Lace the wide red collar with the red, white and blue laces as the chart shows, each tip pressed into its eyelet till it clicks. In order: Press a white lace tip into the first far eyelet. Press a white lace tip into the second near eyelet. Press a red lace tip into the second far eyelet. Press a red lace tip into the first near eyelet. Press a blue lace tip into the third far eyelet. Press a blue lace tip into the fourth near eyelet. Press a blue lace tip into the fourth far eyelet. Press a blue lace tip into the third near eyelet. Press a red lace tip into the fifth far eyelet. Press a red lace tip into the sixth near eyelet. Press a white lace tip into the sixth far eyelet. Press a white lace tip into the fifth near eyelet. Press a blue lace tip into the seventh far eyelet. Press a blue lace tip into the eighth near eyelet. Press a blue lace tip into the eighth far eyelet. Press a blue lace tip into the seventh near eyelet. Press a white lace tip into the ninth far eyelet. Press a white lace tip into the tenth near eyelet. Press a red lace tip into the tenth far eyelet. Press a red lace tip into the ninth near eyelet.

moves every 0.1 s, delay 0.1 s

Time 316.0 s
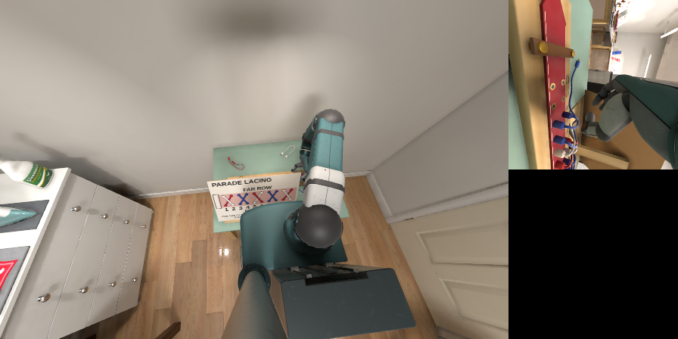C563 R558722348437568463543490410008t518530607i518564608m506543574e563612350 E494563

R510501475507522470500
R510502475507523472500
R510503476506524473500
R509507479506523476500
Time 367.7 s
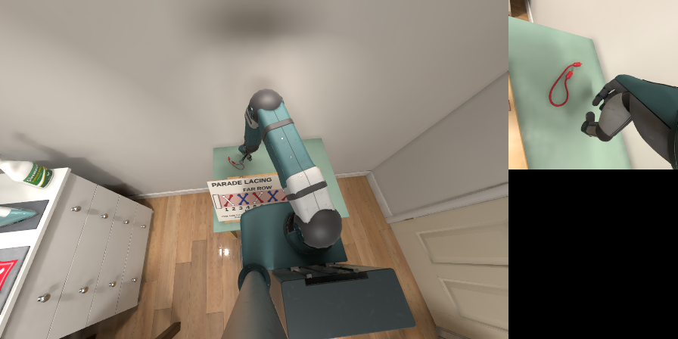C563 R487728387525597498435519574008t518531606i518564608m507544574e508587343 E494563

R465503510524472496500
R465503511526473495500
R465504510527474494500
R468507509526477494500
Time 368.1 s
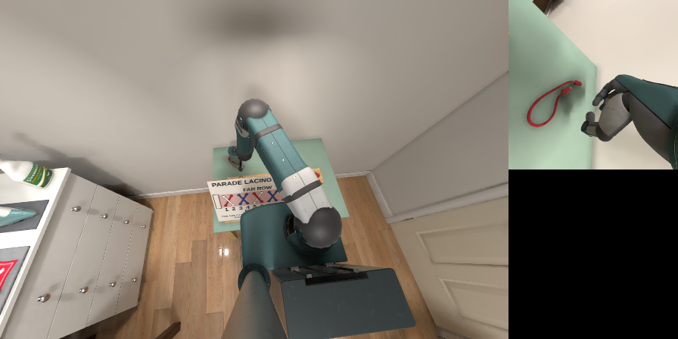C563 R474728393525590536413504549008t518531606i518564608m507544574e499594341 E494563

R471510508523481494500
R477513507515488496500
R483513505506494499500
R490509502
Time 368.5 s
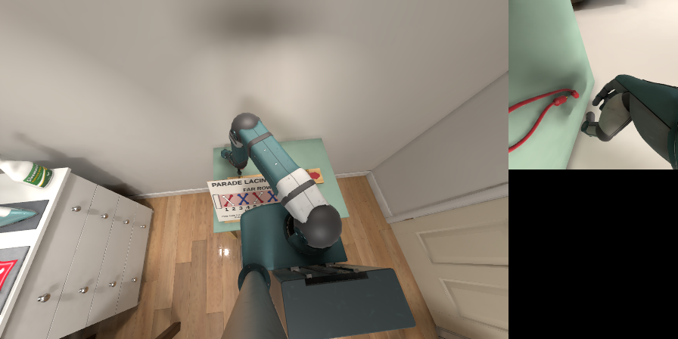C563 R461732398517571569403500524008t518531606i518564608m507544574e493605339 E494563

hold
hold
hold
R498502492493503502500t499495500i499504500
R497503485487506503500
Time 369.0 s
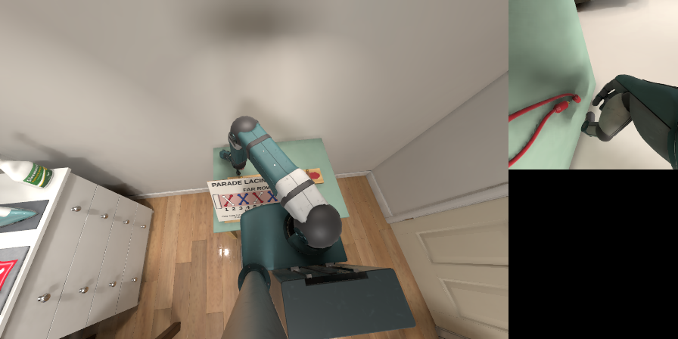C563 R459733398516571569403500523008t518531606i518564608m507544574e492608339 E494563

R498502487490505503500
Rt500498500
hold
hold
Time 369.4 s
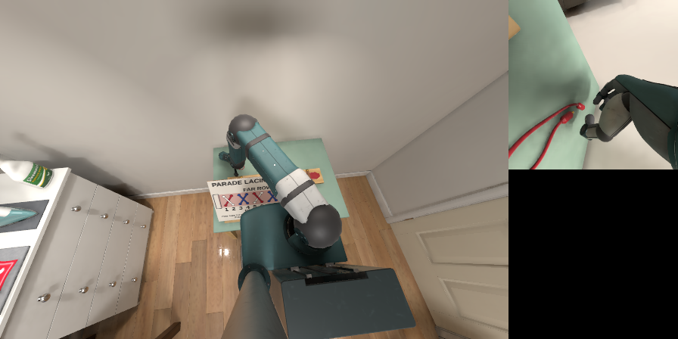C563 R459735393517579559404500529015t517526606i517568608m507544574e491606338 E494563

R499505500t501505500i501495500
R500510500
R500513500i501495500
R500514500i501494500
